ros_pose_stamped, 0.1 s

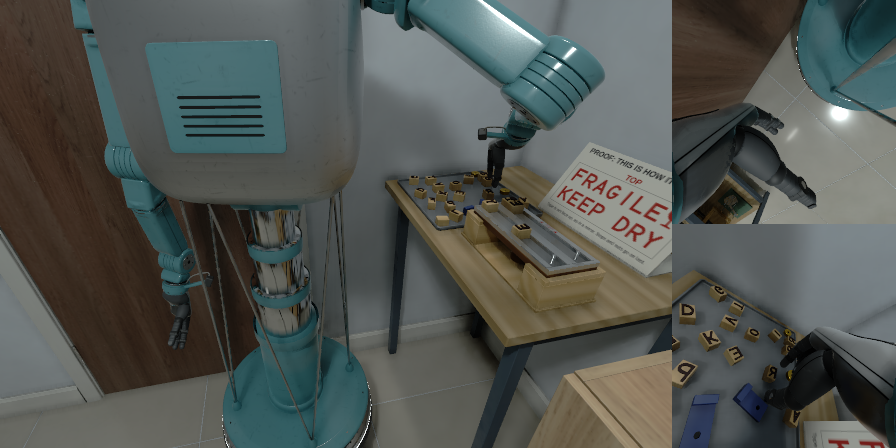R 222 -533 884, 0 0 -100, 99 -10 0, 26, tips 14 18 124, 15 75 126, 7 43 74. L -73 278 542, -82 -3 -57, -54 -29 79, 96, tips 15 12 123, 21 -106 124, 4 -106 125. Base. Camera -648 -204 1268, 85 8 -52, 8 -100 -3
right_pose: {position: {x: 0.2220, y: -0.5333, z: 0.8837}, orientation: {x: -0.742, y: -0.671, z: 0.001, w: 0.002}}
right_gripper: {position: 0.0263}
right_thumb: {thumb_x: 0.0145, thumb_y: 0.0178, thumb_z: 0.1244}
right_index: {index_x: 0.0150, index_y: 0.0751, index_z: 0.1257}
right_middle: {middle_x: 0.0067, middle_y: 0.0431, middle_z: 0.0738}
left_pose: {position: {x: -0.0734, y: 0.2783, z: 0.5416}, orientation: {x: 0.717, y: -0.523, z: -0.364, w: 0.285}}
left_gripper: {position: 0.0960}
left_thumb: {thumb_x: 0.0152, thumb_y: 0.0120, thumb_z: 0.1231}
left_index: {index_x: 0.0212, index_y: -0.1057, index_z: 0.1242}
left_middle: {middle_x: 0.0041, middle_y: -0.1062, middle_z: 0.1253}
base: {forward: 0.0000, left: 0.0000, turn_left: 0.000}

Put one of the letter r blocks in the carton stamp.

right_pose: {position: {x: 0.2417, y: -0.5412, z: 0.8718}, orientation: {x: -0.691, y: -0.723, z: 0.001, w: 0.001}}
right_gripper: {position: 0.0261}
right_thumb: {thumb_x: 0.0146, thumb_y: 0.0176, thumb_z: 0.1244}
right_index: {index_x: 0.0150, index_y: 0.0752, index_z: 0.1257}
right_middle: {middle_x: 0.0066, middle_y: 0.0426, middle_z: 0.0732}
left_pose: {position: {x: -0.0737, y: 0.2786, z: 0.5418}, orientation: {x: 0.716, y: -0.522, z: -0.364, w: 0.285}}
